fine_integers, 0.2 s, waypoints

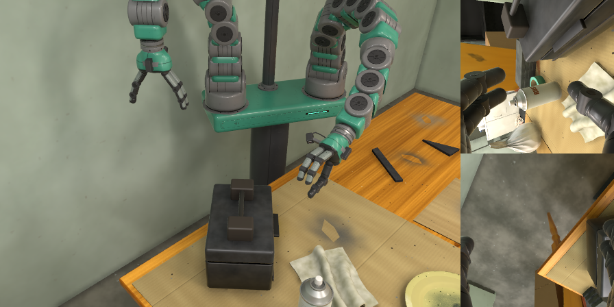R 444 -505 328, 0 0 -100, 43 90 0, 126, tips 0 -75 146, 12 74 147, -12 74 147. L 763 -183 208, 47 -73 -50, -27 42 -87, 63, tips 0 40 146, 12 -40 147, -12 -39 146. Camera 1493 -579 841, -80 21 -56, 26 97 0
44372,-50508,32792,-6959,-30627,-17,12610,0,-7488,14559,1151,7363,14674,-1151,7363,14674,76277,-18260,20794,-7012,23985,-13827,6276,0,4028,14586,1151,-3967,14657,-1152,-3949,14643

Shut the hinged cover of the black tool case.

44384,-50502,32787,-6958,-30632,-1,12610,0,-7487,14559,1151,7360,14675,-1152,7360,14675,75850,-17656,22393,-6964,24087,-13853,6245,0,4024,14593,1152,-3940,14655,-1152,-3988,14645
